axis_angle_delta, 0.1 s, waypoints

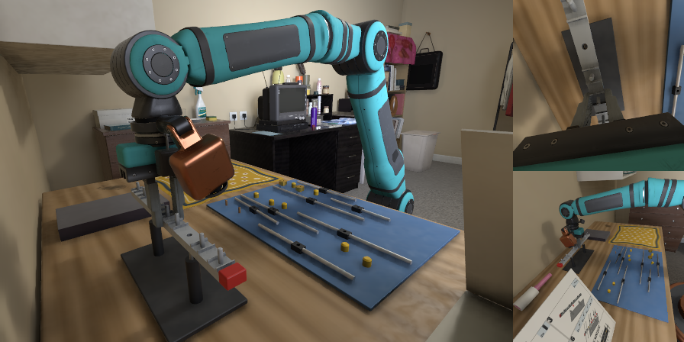R 887 -164 119, 0 0 -100, -97 24 0, 24. Base. Camera 1112 200 303, -75 -60 -27, -62 79 -3

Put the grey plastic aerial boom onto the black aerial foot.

position: 0.0 0.0 -0.1; rotation: 0.19 -0.07 -0.98 0.9; gripper: 0.0
base: 0.0 0.0 0.0
